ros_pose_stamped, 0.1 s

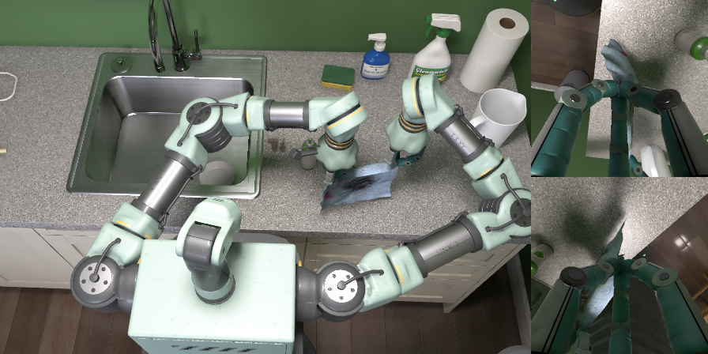R 399 -380 1120, 0 0 -100, -97 -23 0, 0, tips 0 -7 148, 5 6 147, -6 6 147. L 353 -227 1121, 0 -1 -100, 74 67 0, 1, tips 0 8 147, 8 -4 147, -7 -5 147. Camera -235 -117 2169, 48 4 -88, 4 -100 -2
right_pose: {position: {x: 0.3991, y: -0.3796, z: 1.1204}, orientation: {x: -0.783, y: 0.622, z: 0.001, w: 0.001}}
right_gripper: {position: 0.0000}
right_thumb: {thumb_x: 0.0000, thumb_y: -0.0075, thumb_z: 0.1477}
right_index: {index_x: 0.0054, index_y: 0.0060, index_z: 0.1469}
right_middle: {middle_x: -0.0057, middle_y: 0.0059, middle_z: 0.1469}
left_pose: {position: {x: 0.3526, y: -0.2267, z: 1.1210}, orientation: {x: 0.406, y: 0.914, z: -0.003, w: 0.003}}
left_gripper: {position: 0.0009}
left_thumb: {thumb_x: 0.0000, thumb_y: 0.0083, thumb_z: 0.1473}
left_index: {index_x: 0.0076, index_y: -0.0043, index_z: 0.1475}
left_middle: {middle_x: -0.0068, middle_y: -0.0047, middle_z: 0.1472}

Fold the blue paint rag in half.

right_pose: {position: {x: 0.4141, y: -0.3752, z: 1.1289}, orientation: {x: -0.840, y: 0.542, z: -0.002, w: -0.001}}
right_gripper: {position: 0.0154}
right_thumb: {thumb_x: 0.0000, thumb_y: 0.0124, thumb_z: 0.1359}
right_index: {index_x: -0.0146, index_y: -0.0082, index_z: 0.1316}
right_middle: {middle_x: 0.0141, middle_y: -0.0080, middle_z: 0.1315}
left_pose: {position: {x: 0.3387, y: -0.2336, z: 1.1301}, orientation: {x: 0.315, y: 0.949, z: -0.016, w: 0.005}}
left_gripper: {position: 0.0139}
left_thumb: {thumb_x: 0.0000, thumb_y: -0.0099, thumb_z: 0.1365}
left_index: {index_x: -0.0159, index_y: 0.0095, index_z: 0.1308}
left_middle: {middle_x: 0.0146, middle_y: 0.0082, middle_z: 0.1315}
